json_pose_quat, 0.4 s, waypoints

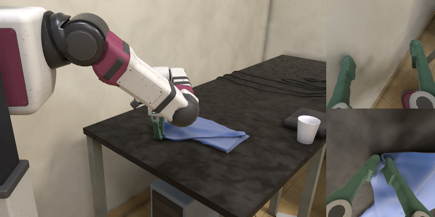R 356 -370 715, 4 -1 -100, 94 -34 4, 6. L 287 212 661, 84 0 -54, 0 -100 0, 100. Camera -603 -367 1221, 92 -2 -39, -2 -100 0
{"right": {"position": [0.356, -0.370, 0.715], "rotation": [0.016, 0.820, 0.572, 0.012], "gripper": 0.006}, "left": {"position": [0.287, 0.212, 0.661], "rotation": [0.001, 0.877, 0.000, 0.481], "gripper": 0.100}}

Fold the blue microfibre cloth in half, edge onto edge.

{"right": {"position": [0.360, -0.373, 0.726], "rotation": [0.012, 0.820, 0.572, 0.009], "gripper": 0.000}, "left": {"position": [0.288, 0.212, 0.661]}}
